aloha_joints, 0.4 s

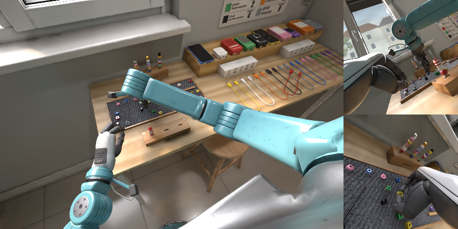R joints 52 16 -47 88 3 -99 76, 591 -167 21, 0 0 -100, 79 -61 0, 3, tips 18 33 106, 18 59 108, 6 44 65. L joints 12 16 -46 109 -59 -21 80, 485 -26 59, 64 -49 -59, -60 15 -78, 2, tips 15 -38 124, 21 -55 125, 4 -56 125. Torso joints 228. Base. Camera 166 -36 523, 52 -29 -80, -49 -87 0
[0.208, 0.276, -0.801, 1.902, -1.024, -0.370, 1.402, 0.02, 0.015, -0.038, 0.124, 0.021, -0.055, 0.125, 0.004, -0.056, 0.125, 0.906, 0.274, -0.827, 1.542, 0.046, -1.731, 1.329, 0.03, 0.018, 0.033, 0.106, 0.018, 0.059, 0.108, 0.006, 0.044, 0.065, 0.228, 0.000, 0.000, 0.000]

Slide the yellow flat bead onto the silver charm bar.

[0.209, 0.276, -0.802, 1.902, -1.023, -0.371, 1.401, 0.02, 0.015, -0.038, 0.124, 0.021, -0.056, 0.125, 0.004, -0.056, 0.125, 0.940, 0.317, -0.823, 1.669, 0.109, -1.807, 1.275, 0.00, 0.018, 0.036, 0.105, 0.019, 0.055, 0.106, 0.006, 0.044, 0.065, 0.228, 0.000, 0.000, 0.000]
